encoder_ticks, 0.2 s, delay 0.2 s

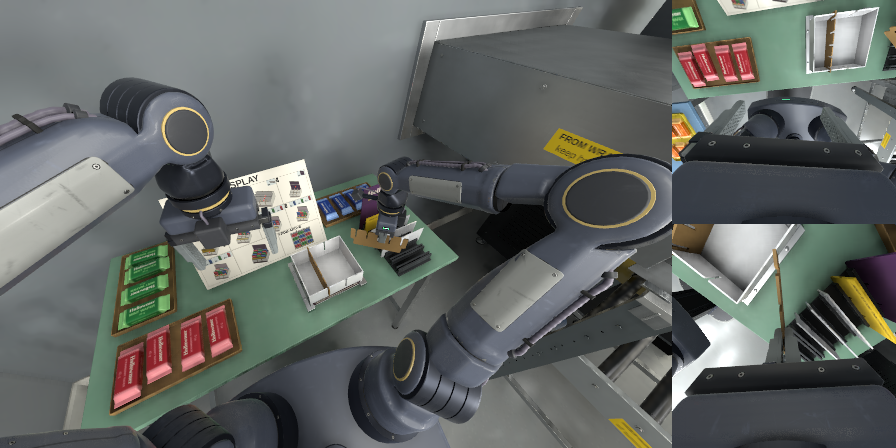R joints 34 15 39 108 -33 66 -39, 402 -266 1008, 0 -1 -100, 86 -51 0, 2. L joints -37 5 8 92 -15 97 45, 300 81 1211, 0 0 -100, 0 -100 0, 110. Torso joints 522. Base. Camera 47 -22 1533, 64 -18 -75, -27 -96 0
2432,2224,2491,3278,1670,2795,1600,2,1622,2101,2139,3099,1881,3157,2564,110,522,0,0,2048

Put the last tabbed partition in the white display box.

2280,2277,2484,3297,1648,2795,2079,0,1623,2100,2138,3100,1881,3156,2564,110,522,0,0,2048
